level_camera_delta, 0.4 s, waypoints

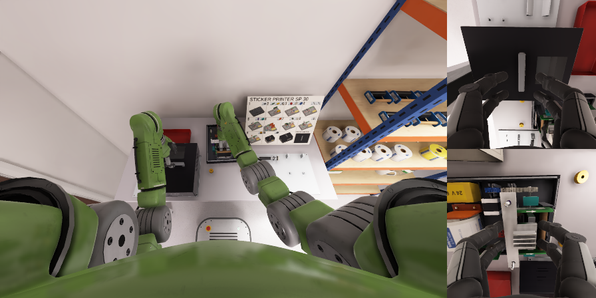R 2 728 455, 0 100 0, 6 0 -100, 55, tips 19 -35 147, 18 36 147, -18 35 147, -18 -36 146. L -253 636 313, 0 100 0, 0 0 100, 46, tips 18 31 147, 18 -31 146, -18 -31 147, -18 31 146. Base. Head 0 60. Camera 824, 0 87 50, 100 0 0

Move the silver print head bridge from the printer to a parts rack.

R500500500500500500481t500504499i500491500m500494500r500505500 L500500500500500500501t500500500i500499500m500499500r500500500 B500500500
